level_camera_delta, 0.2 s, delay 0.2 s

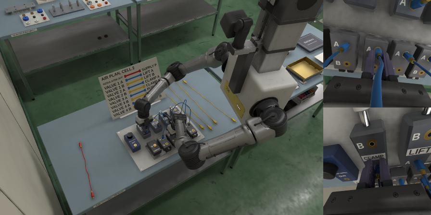R -40 1353 1001, 10 98 -19, 84 2 54, 14. L 132 1348 964, -10 98 18, 84 -1 54, 14. Base. Camera 1422, 3 76 65, 100 -4 0

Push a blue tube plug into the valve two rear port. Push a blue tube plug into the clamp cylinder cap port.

R500507500498501499491 L502510499502500501490 B500500500
